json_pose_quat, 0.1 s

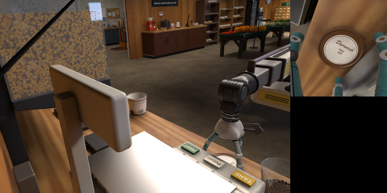R -10 634 36, 0 0 -100, -2 100 0, 142, tips 0 -82 147, 71 41 147, -71 41 147. Camera -351 1235 526, 75 -56 -36, -61 -79 -6
{"arm": {"position": [-0.010, 0.634, 0.036], "rotation": [0.001, 0.008, -1.000, 0.002], "gripper": 0.142, "thumb": [0.000, -0.082, 0.147], "index": [0.071, 0.041, 0.147], "middle": [-0.071, 0.041, 0.147]}}

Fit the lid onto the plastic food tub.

{"arm": {"position": [-0.009, 0.633, 0.032]}}
